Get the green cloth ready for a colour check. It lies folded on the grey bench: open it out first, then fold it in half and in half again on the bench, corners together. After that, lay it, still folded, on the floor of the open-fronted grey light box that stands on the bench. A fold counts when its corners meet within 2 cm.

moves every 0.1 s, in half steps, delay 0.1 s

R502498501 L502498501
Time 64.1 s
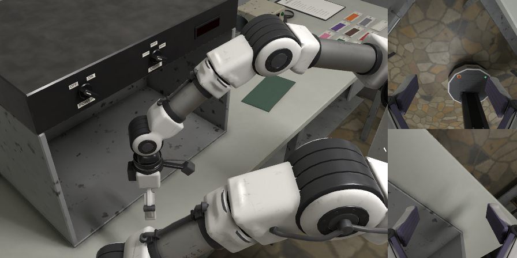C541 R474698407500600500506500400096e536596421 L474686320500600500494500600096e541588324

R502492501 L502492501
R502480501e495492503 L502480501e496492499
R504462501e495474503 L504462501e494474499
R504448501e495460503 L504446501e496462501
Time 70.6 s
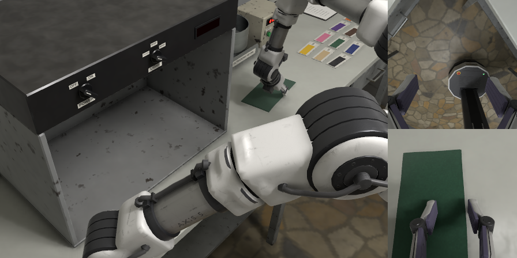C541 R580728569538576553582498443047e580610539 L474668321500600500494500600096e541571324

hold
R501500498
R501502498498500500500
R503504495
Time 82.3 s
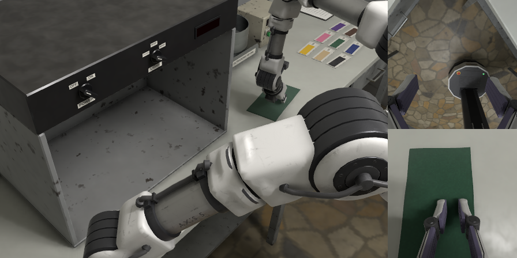C541 R580730558536576553585496448020e572611535 L474668320500600500494500600096e541571324

R508502498
R511502495498500499517
R515502494
R515502494500500500511
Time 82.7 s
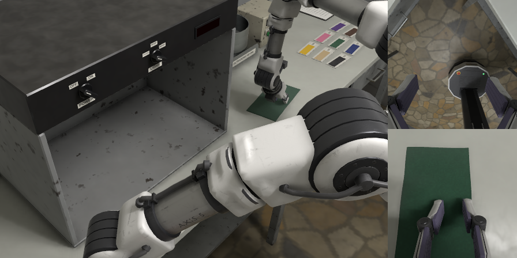C541 R581730558539577551585491448037e572611535 L474668320500600500494500600096e541571324

R517502494500500502500
R513502495503500503500
R511502495504502507500
R509504496504500507500
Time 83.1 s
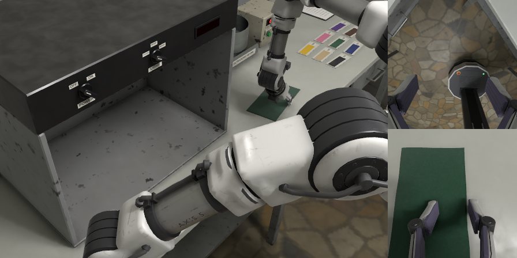C541 R583730557538577552585493448049e574611536 L474668320500600500494500600096e541571324

R506502499
R504500501500500500495
R500500502
R499500502500500500491
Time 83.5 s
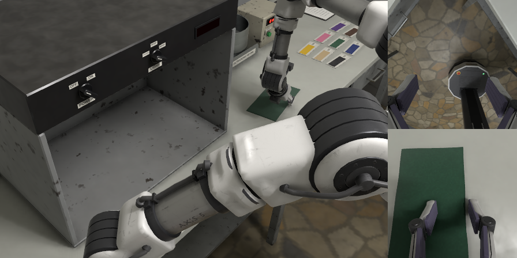C541 R583730557535577554585498448048e575611536 L474668320500600500494500600096e541571324

R499500502
R500502500500500500497
hold
R502502500500500500497
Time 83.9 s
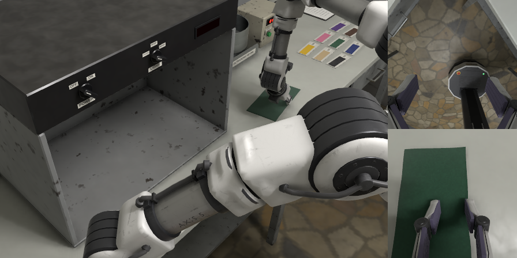C541 R582730557534577554585498448038e575611536 L474668320500600500494500600096e541571324

R500500502500500502500
R500502502500500502497
R500502502
R500500500498500500496
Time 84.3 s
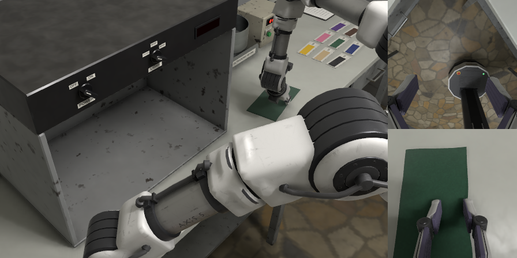C541 R582730557534577555585500448033e575611536 L474668320500600500494500600096e541571324

R499500502
hold
hold
R502500500
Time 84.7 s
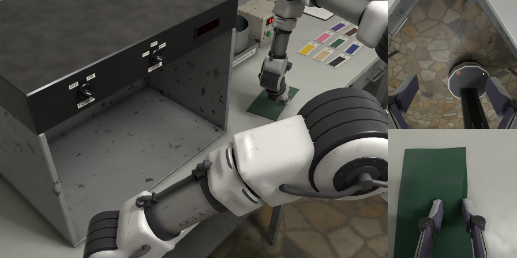C541 R581730558534577554585499448030e575611536 L474668321500600500494500600096e541571324

hold
hold
hold
R500500502500502498500
hold
